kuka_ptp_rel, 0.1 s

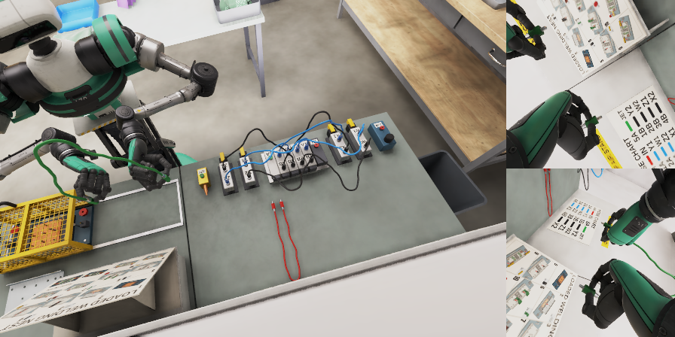R joints 77 37 -78 125 4 -74 2, 526 -28 402, 88 -38 -28, 42 90 10, 3, tips 18 33 107, 18 57 108, 6 46 63, -10 43 56, -22 42 51. L joints 56 47 -53 124 4 -75 -21, 561 182 402, 75 62 -21, -62 78 7, 2, tips 18 -34 106, 18 -58 108, 6 -45 62, -10 -43 56, -22 -41 51. Torso joints 366. Base. Camera 942 320 992, -44 13 -89, 45 89 -9

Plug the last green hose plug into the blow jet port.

R: PTP_REL {A1 -0.60, A2 3.31, A3 -0.65, A4 1.42, A5 -2.97, A6 3.75, A7 -0.56}
R: GRIP(0.0)
L: PTP_REL {A1 -1.14, A2 2.20, A3 0.43, A4 0.84, A5 0.08, A6 5.60, A7 0.05}
L: GRIP(0.0)
